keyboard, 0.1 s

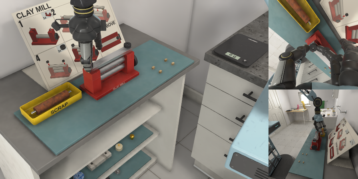R -149 588 866, 0 100 0, -4 0 100, 21, tips 0 -24 175, 30 94 176, 0 20 178, -30 103 173. Camera 736, 1 63 77, 100 -1 0

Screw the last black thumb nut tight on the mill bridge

> e11 x15
